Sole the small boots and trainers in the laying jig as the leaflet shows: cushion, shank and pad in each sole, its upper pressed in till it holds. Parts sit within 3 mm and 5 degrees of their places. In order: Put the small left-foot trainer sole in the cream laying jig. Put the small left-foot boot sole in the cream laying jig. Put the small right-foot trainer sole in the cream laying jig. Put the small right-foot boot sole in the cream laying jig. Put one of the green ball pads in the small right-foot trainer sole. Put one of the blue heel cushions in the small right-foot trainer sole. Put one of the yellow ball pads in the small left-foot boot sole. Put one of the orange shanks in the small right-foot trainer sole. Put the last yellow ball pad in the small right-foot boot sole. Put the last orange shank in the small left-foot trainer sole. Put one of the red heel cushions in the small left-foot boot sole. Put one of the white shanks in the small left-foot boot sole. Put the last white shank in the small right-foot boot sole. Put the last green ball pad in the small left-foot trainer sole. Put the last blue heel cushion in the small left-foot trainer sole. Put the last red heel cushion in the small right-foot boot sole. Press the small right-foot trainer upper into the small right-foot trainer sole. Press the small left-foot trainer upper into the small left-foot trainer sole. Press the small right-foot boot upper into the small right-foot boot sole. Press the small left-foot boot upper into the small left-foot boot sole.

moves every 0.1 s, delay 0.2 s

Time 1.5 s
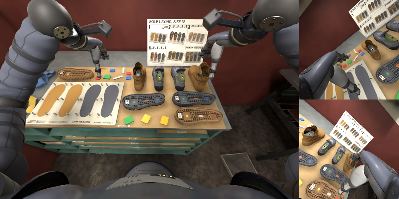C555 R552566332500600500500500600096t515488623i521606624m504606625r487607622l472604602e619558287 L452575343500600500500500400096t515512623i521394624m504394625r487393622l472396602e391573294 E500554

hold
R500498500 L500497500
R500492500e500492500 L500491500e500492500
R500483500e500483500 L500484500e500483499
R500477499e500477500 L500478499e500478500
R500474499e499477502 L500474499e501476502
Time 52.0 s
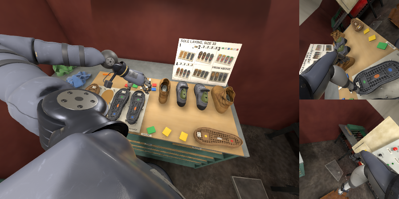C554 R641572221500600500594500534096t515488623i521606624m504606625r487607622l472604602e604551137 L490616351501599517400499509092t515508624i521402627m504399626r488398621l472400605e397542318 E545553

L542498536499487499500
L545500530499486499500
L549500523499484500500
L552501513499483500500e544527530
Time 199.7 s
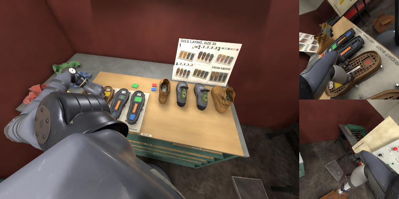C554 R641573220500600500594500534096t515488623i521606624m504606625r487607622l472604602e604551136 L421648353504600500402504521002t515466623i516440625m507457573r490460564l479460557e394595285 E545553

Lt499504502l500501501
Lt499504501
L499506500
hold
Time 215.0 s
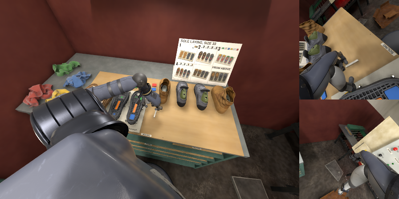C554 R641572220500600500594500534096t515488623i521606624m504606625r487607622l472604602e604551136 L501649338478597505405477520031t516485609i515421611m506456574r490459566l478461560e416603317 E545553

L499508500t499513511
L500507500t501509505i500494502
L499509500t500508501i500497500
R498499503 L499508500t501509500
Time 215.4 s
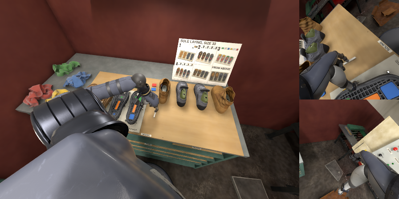C554 R641573221500600500594500534096t515488623i521606624m504606625r487607622l472604602e604551137 L499650338475597506406474520048t515495624i515407626m506456574r490459566l478461560e414602318 E545553

L500505500t501511499
L502502500t500512498
L503502499t499512498
L504502499t499511498
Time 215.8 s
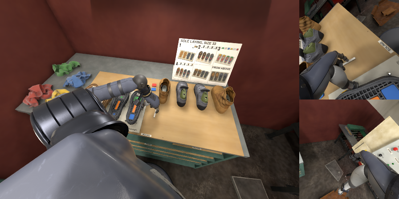C554 R641572221500600500594500534096t515488623i521606624m504606625r487607622l472604602e604551136 L500651337474596506406474520051t516497625i515405625m506456574r490459566l478461560e416603317 E545553

R499499500 L504502499t499509498
L503501499499500499500
L500496501498500494500t500504499
L496491502498500490500t500502499
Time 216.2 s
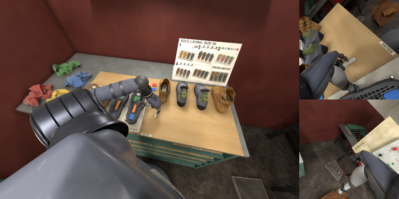C554 R641572221500600500594500534096t515488623i521606624m504606625r487607622l472604602e604551137 L502652337475597505406474520060t515505624i515404625m506456574r490459566l478461560e417604318 E545553

R499500499 L493490502498500489500t500501500
L493492502498500490500t500501500
L495496501499500494500t500502500
L497499501t500503499
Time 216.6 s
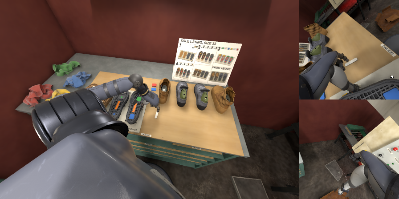C554 R641572221500600500594500534096t515488623i521606624m504606625r487607622l472604602e604551137 L501648338490599502403490521056t515501624i515404625m506456574r490459566l478461560e411602313 E545553

hold
Lt499506499
L501500500500500499500t499499499i500505500
L508499498499502496500t499495496i500511491
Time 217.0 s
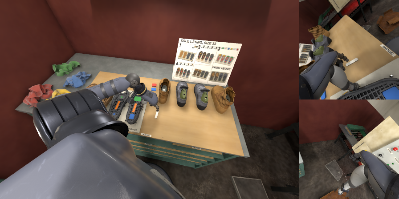C554 R641572220500600500594500534096t515488623i521606624m504606625r487607622l472604602e604551136 L501648338492600502403492521054t516499624i515404625m506456574r490459566l478461560e410601312 E545553

L516499496498504492500t499493495i500512488
L524504496497505489500t500489488i501512484
L527510496497505489500t501488486i501510490
L518514498498504492500t501488489i501510495
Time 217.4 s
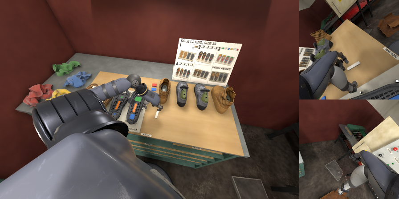C554 R641572221500600500594500534096t515488623i521606624m504606625r487607622l472604602e604551136 L508649336503600499403503526038t515491618i515420613m506456574r490459566l478461560e414605312 E545553

L506516499t501489494i501509499
L501511500t501494498i501505500
Li501504500
Li500502500
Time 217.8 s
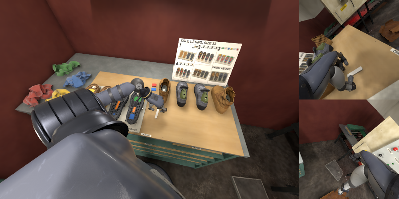C554 R641572221500600500594500534096t515488623i521606624m504606625r487607622l472604602e604551136 L513654336510599497405510529019t516478607i517431608m506456574r490459566l478461560e416609310 E545553

hold
Lt500497500
L499501500t500499499i501502499m500500499l501500499
L499507500t500497500i500500499m499500500l501500500
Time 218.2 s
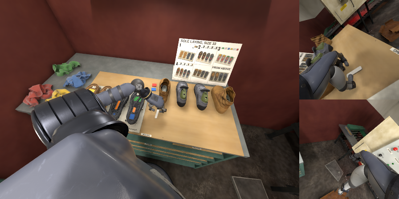C554 R641572221500600500594500534096t515488623i521606624m504606625r487607622l472604602e604551136 L513655336510599497405510529017t517476606i517433608m506456574r490459566l478461560e417610310 E545553

L500514500i500502499
L501515500i499499500m500500501
L501512500i500499501
L500507500
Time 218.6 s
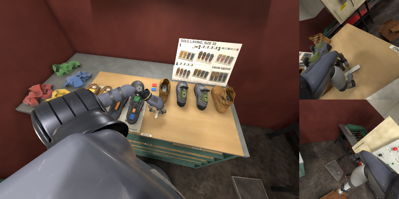C554 R641572221500600500594500534096t515488623i521606624m504606625r487607622l472604602e604551136 L513659336510599497405510529013t517473606i517434607m506457574r490459566l479461560e417611309 E545553

hold
hold
Lt500496500i500504500
Lt500495500i500505500
Li500505500
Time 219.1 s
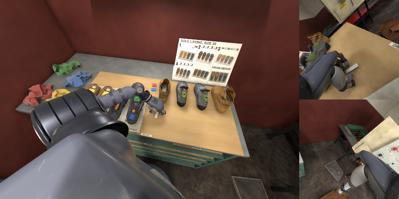C554 R641572221500600500594500534096t515488623i521606624m504606625r487607622l472604602e604551136 L513661336510599497405510529012t517472607i517434608m506457575r490459566l479461560e418612308 E545553

Li501505500
Li501505500
Lt501499500i501505500
Lt500497500i500505500
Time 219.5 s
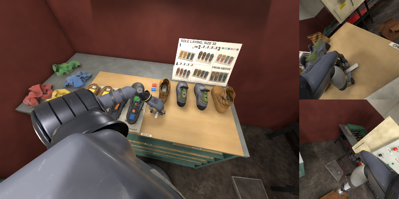C554 R641572221500600500594500534096t515488623i521606624m504606625r487607622l472604602e604551136 L513661336510599497405510529004t517468607i518440608m506457575r490459566l479461560e418612308 E545553

Lt500496500i500505500
Lt500500499i500502499
Lt501498498i501504497m500500498r500500498l500500498
L500500500t501497497m500500497r500500497l500500497
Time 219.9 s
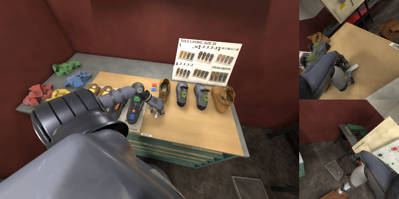C554 R641572221500600500594500534096t515488623i521606624m504606625r487607622l472604602e604551136 L513661336510599497405510529002t517467607i518443609m506457575r490459566l479461560e418612309 E545553

L500496500t501495498i501505498m500500497
L500492500t500496498m500500497r500500497l501500497
L499487499m500500497r500500497
L499485499i501505497m500500497l501499498
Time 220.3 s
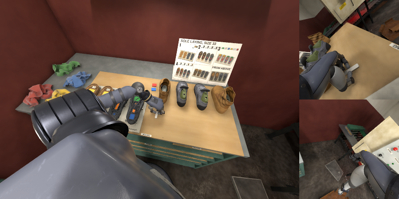C554 R641572220500600500594500534096t515488623i521606624m504606625r487607622l472604602e604551136 L513660336510599497405510529002t518467607i519443609m506456571r490459563l479461557e418611309 E545553

L499485500m500500497r500499497l500499498
L500487500
L500492500m500500497r500499498l500499498
hold
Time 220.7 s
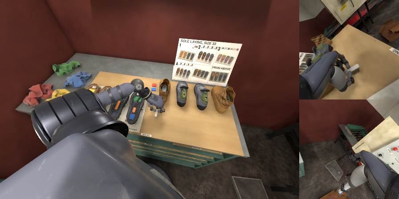C554 R641572221500600500594500534096t515488623i521606624m504606625r487607622l472604602e604551136 L513654336510599497405510529002t518467607i519443609m506456568r490459559l479460554e416609310 E545553

hold
hold
L499491501t500493496i501507496m500499499r500499499e499499500
L495481502t500492495i501508495l500499499e496494502
L482479504501499501500m500499498r500499498e485486500
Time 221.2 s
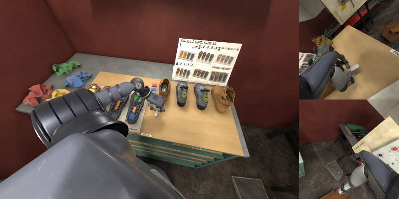C554 R641572221500600500594500534096t515488623i521606624m504606625r487607622l472604602e604551136 L513652336510599497405510529002t518467607i519443609m506456565r490458558l479459552e416608311 E545553

L468481506502499502500i502509495e476480495
L459488507502499502500l500500499e473480487
L455496508502499502500e474484480
L452499508502499503500e477487475
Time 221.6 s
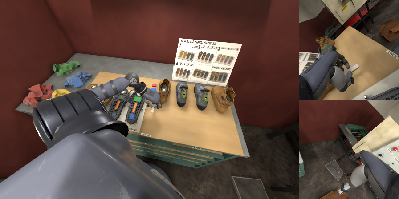C554 R641573220500600500594500534096t515488623i521606624m504606625r487607622l472604602e604551136 L505644337508600499404508528003t518467607i518443609m506455563r490457556l478458552e410603310 E545553

L451500509502499503500
L451501509502499503500
L451502509502499503500
L450502509503499503500
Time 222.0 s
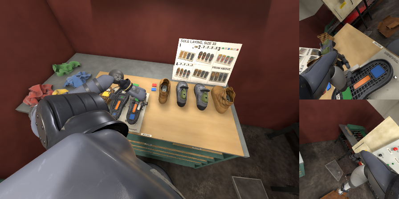C554 R641572221500600500594500534096t515488623i521606624m504606625r487607622l472604602e604551136 L484643341505600502404505527003t518467607i519443609m506455563r490457556l478458551e399597299 E545553

L449502508503499503500
L449502509502499503500
L450501509502499503500
L450501510502499503500e500505485
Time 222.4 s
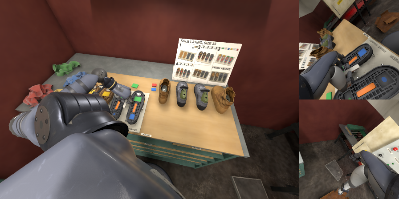C554 R641573221500600500594500534096t515488623i521606624m504606625r487607622l472604602e604551136 L459643346501600507403500525003t518467607i519443609m506455563r490457556l478458551e393594285 E545553

L451502510502499503500e502507488
L452502509502499503500e500502492
L454501508502499503500e503506494
L464503507e505508497
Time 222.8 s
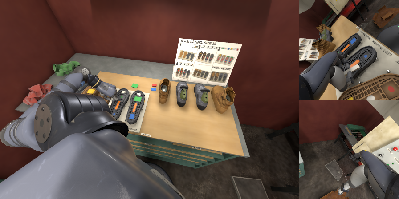C554 R641572221500600500594500534096t515488623i521606624m504606625r487607622l472604602e604551136 L437643350498599510403495523003t518467607i519443609m506455563r490457556l478458551e393595280 E545553

L475506506501499502500
L487510503
L496512500
L500508500
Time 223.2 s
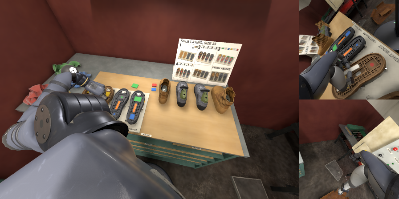C554 R641573221500600500594500534096t515488623i521606624m504606625r487607622l472604602e604551136 L423645353495599512403492522003t518467607i519443609m506455563r490457556l478458551e394597279 E545553

hold
hold
hold
L500501500499498501500
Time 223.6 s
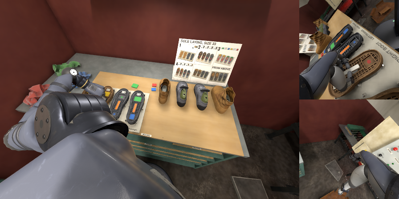C554 R641573221500600500594500534096t515488623i521606624m504606625r487607622l472604602e604551136 L422648353495599512403492522003t518467607i519443609m506455563r490457556l478458551e395598279 E545553

L499502500499497502500
L499502500499498501500
L499502500
L500502500
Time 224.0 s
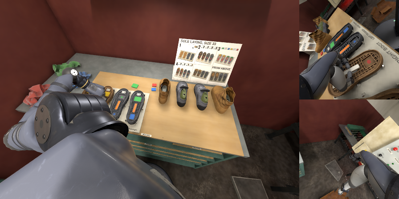C554 R641573221500600500594500534096t515488623i521606624m504606625r487607622l472604602e604551136 L422648353493599511402491519003t518467607i519443609m506455563r490457556l478458551e395598279 E545553

hold
L500500500
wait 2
L500501501500500501500
L500502501
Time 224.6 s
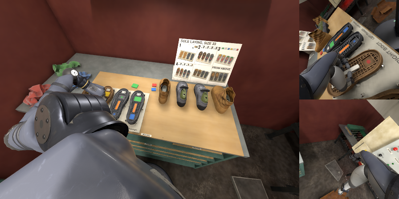C554 R641573221500600500594500534096t515488623i521606624m504606625r487607622l472604602e604551136 L422649353493599511402491519003t518467607i519443609m506455563r490457556l478458551e395598279 E545553

L500502500
L501502499
hold
L500501499
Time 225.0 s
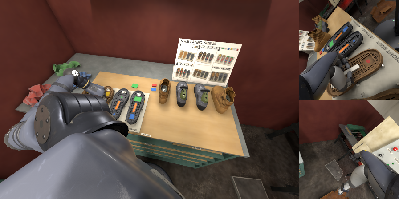C554 R641573221500600500594500534096t515488623i521606624m504606625r487607622l472604602e604551136 L422650353492599511402490519003t518467607i519443609m506455563r490457556l478458551e395598279 E545553

L499500499
L499500498
hold
Lt500494497i501507496
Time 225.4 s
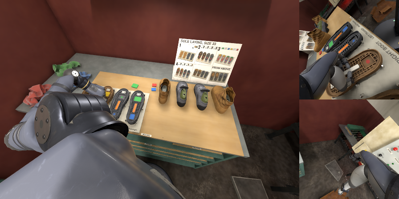C554 R641573221500600500594500534096t515488623i521606624m504606625r487607622l472604602e604551136 L422650353492599511402490519003t518467607i519443609m506455563r490457556l478458551e395598279 E545553

Lt500498499i500502499
Lt500501500i500499500
Lt500503500i500498500
Lt500504501i500496500
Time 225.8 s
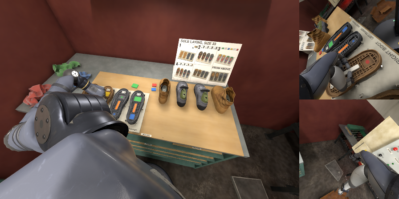C554 R641573221500600500594500534096t515488623i521606624m504606625r487607622l472604602e604551136 L422650353492599511402490519003t518467607i519443609m506455563r490457556l478458551e395598279 E545553

Lt500502500i499495500m500501504r500502502l500501501
Lt500499499m500500506r500501504l501502505
Li499498499m500500506l500501504
Li500500499m500500506r500501506l500501503
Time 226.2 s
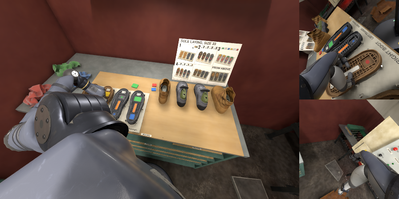C554 R641573221500600500594500534096t515488623i521606624m504606625r487607622l472604602e604551136 L422650353492599511402490519008t518470607i518438609m506456567r490459558l478460553e395598279 E545553

L500498500m500501505l500500502
L500495500r500501505
L500492500r500500502l501500502
L499492500m500500501r500500502
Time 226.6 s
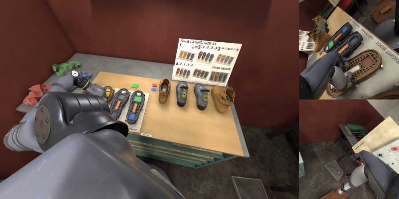C554 R641573221500600500594500534096t515488623i521606624m504606625r487607622l472604602e604551136 L422649353492599511402490519007t518469606i518437608m506456573r490460564l478460556e395598279 E545553

L499495499l500500502
Ll500500502
L500500500500499500500
hold
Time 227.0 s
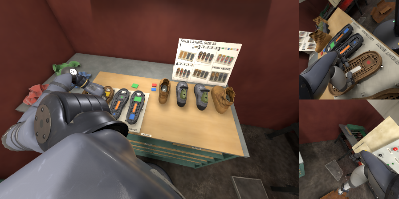C554 R641573221500600500594500534096t515488623i521606624m504606625r487607622l472604602e604551136 L422647353492599511402490519006t518469606i518438608m506457574r490460566l479460558e394597279 E545553

hold
L500492501t500501500i500499500
L497484504500500502500t500504500i499496500
L489487515499500506500t499511501i498488500
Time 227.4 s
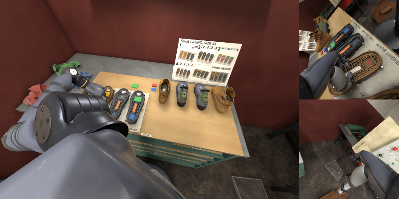C554 R641573221500600500594500534096t515488623i521606624m504606625r487607622l472604602e604551136 L422646353492599511402490518006t518469606i518438608m506457574r490460566l479460559e394597278 E545553

L482494525499500509500t499507502i499496500
L482499527499500510500t499508501i499492500
L485502523499499509500t500503499i500497500
L491506513500499505500t498510504i498489506
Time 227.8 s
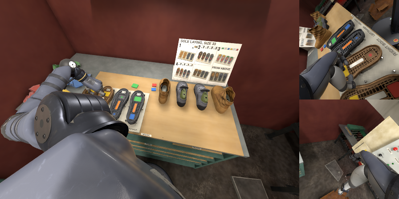C554 R641573221500600500594500534096t515488623i521606624m504606625r487607622l472604602e604551136 L416642360482598510404481518019t517477608i517430608m506457574r490460566l479460559e393593285 E545553

L497508504501500502500t498512512i498484517
L500506498t499519516i499480515
L500503496
L499502496t502508505i501495502
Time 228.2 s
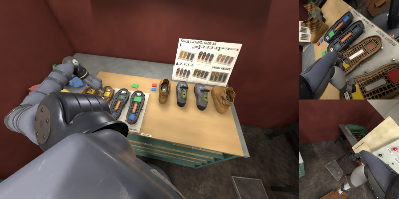C554 R641573221500600500594500534096t515488623i521606624m504606625r487607622l472604602e604551136 L412645365475596509405474518045t515493620i514409624m506457574r490460566l479460559e393591291 E545553

L499501496t501502501
L499501494t501502500
L498501493t498502500
L498496495499500499500
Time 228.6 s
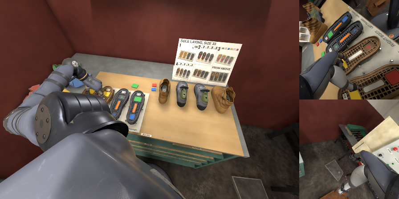C554 R641573220500600500594500534096t515488623i521606624m504606625r487607622l472604602e604551136 L412645363476596510405474518055t516501624i515404626m506457574r490460566l479460559e393591290 E545553

L497491495499500497500t499500500
L495493490499500493500
L493498485498501489500
L493500485498501490500
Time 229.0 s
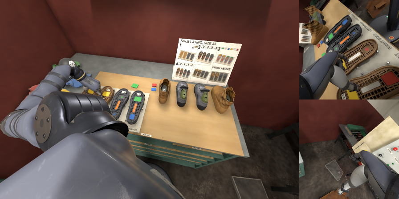C554 R641573221500600500594500534096t515488623i521606624m504606625r487607622l472604602e604551136 L411643360479597509404478518057t515502624i515404626m506457574r490460566l479460559e392591287 E545553

L495501489498500492500
L498501495
hold
hold
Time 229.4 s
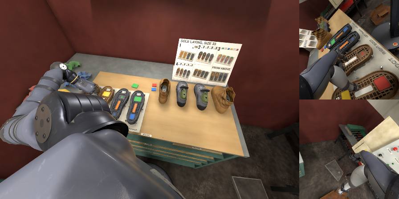C554 R641573221500600500594500534096t515488623i521606624m504606625r487607622l472604602e604551136 L409643355493600506402492519057t515502624i515404626m506457574r490460566l479460559e393594283 E545553

L500500500500500500500
L500498499
L502491500
L506484503t500498500i500502500
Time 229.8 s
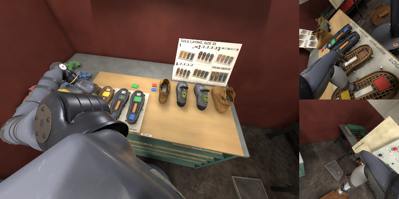C554 R641573221500600500594500534096t515488623i521606624m504606625r487607622l472604602e604551136 L409643355493600506402492519057t515502624i515404626m506457574r490460566l479460559e393594283 E545553

L518486512499501500500t500495501i500504501r500500499e499494514
L531493521499503499500t500497500i500502500r499500500e502495525
L539500528499503498500t500497500i500501500
L542505530499503499500t500494500i500505500m500500498r500500498l500500499
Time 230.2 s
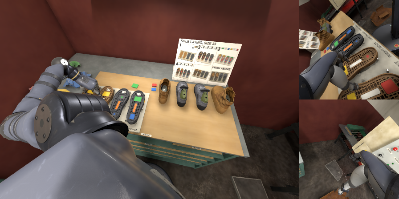C554 R641572221500600500594500534096t515488623i521606624m504606625r487607622l472604602e604551137 L415638358493600505402492520052t515499625i515407626m506457574r490460566l479460559e392592286 E545553

L542507530499503499500t500498499i500502499m500500501r501500500l500501500
L542508528499503498500t500499498i500502499m500500501
L542508527499503498500t500499497i500502497r500500501
L542507528499503498500t500496499i500504500m500500499r499500500e517491537
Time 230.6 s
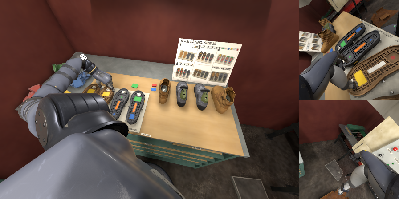C554 R641572220500600500594500534096t515488623i521606624m504606625r487607622l472604602e604551136 L433640371495600503403495525046t515495624i515410626m506457574r490460565l478461559e396591301 E545553

L542507529500503498500t500500499i500501498m499500500e521492538
L541507529500503498500t500498494i500503492
L539507528500503498500
L536506527500502498500t500497494i500502495m501500500e533503530
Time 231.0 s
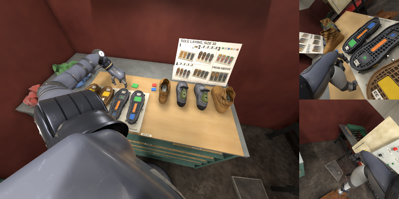C554 R641572221500600500594500534096t515488623i521606624m504606625r487607622l472604602e604551136 L452643383497600502405497530043t515493622i515413623m506457574r490460566l478461559e405588318 E545553

L534509525500502498500t500496498i500503500m501500499e537508526
L531515522500502499500t500498496i500502497m501500500
L524519516500502499500t500497499i500503499
L513520507t500494499i500506499m500500497r500499498l501499498
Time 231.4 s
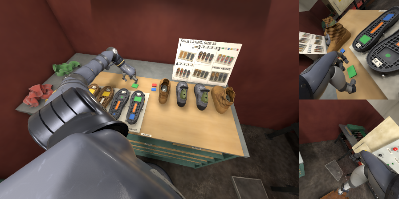C554 R641572221500600500594500534096t515488623i521606624m504606625r487607622l472604602e604551136 L468647395500600500406500533036t515489615i515418617m506457574r490460566l478461559e420590332 E545553

L504515501t499500500i499500500m499500500r501500500l501500500
Lt500498499i500502499m500500499r500500499l500500499
Lt500496499i500504498m500500497r500500497l500500498
Lt500503499i500497499m500500501r500500501l500500501
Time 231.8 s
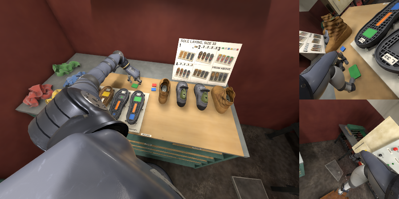C554 R641573220500600500594500534096t515488623i521606624m504606625r487607622l472604602e604551136 L473654398500600500406500535032t515486614i515421615m506457573r490460565l479461559e431594336 E545553

L500500500i500495499
L500503500t500505499r500500502
L499508499r500500501
L499511499
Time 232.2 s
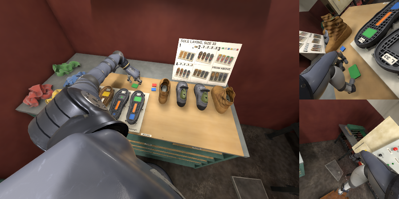C554 R641573221500600500594500534096t515488623i521606624m504606625r487607622l472604602e604551136 L473654398500600500406500535035t515487613i515419613m506457574r490460566l479461559e430594335 E545553

L499512499
L500512499
L500511500
L500507500
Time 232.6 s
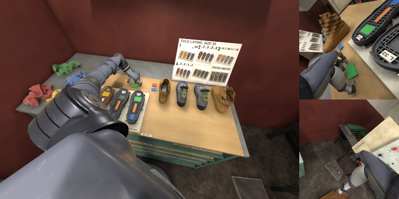C554 R641572221500600500594500534096t515488623i521606624m504606625r487607622l472604602e604551136 L472659397500600500406500535036t515489612i515418613m506457574r490460566l479461560e432596335 E545553

L500505500
hold
hold
Lt501495495i501505495
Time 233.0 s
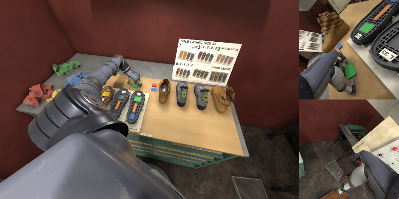C554 R641573221500600500594500534096t515488623i521606624m504606625r487607622l472604602e604551137 L472661398501600501406500535036t515488612i515418613m506457574r490460566l479461560e433596336 E545553

hold
Lt501495496i501505496
Lt500496499i500504499
L500497499t500495500i500505500
L500493499t500498500i500501500
